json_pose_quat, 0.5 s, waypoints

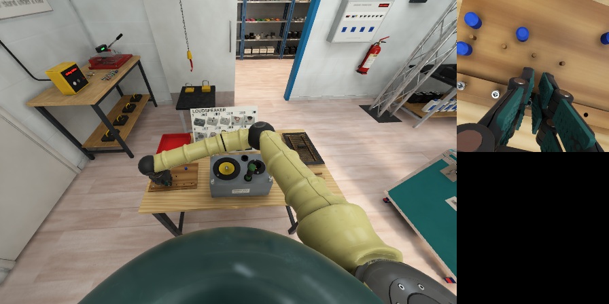R 605 289 41, 26 -1 -97, -1 -100 1, 10. Base. Head -5 48. Camera 129 -7 781, 67 -6 -74, -9 -100 0
{"arm": {"position": [0.605, 0.289, 0.041], "rotation": [0.004, 0.991, -0.002, 0.132], "gripper": 0.010}, "base": [0.000, 0.000, 0.000], "head": [-0.087, 0.838]}

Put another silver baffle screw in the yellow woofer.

{"arm": {"position": [0.604, 0.290, 0.043], "gripper": 0.000}, "head": [-0.086, 0.838]}
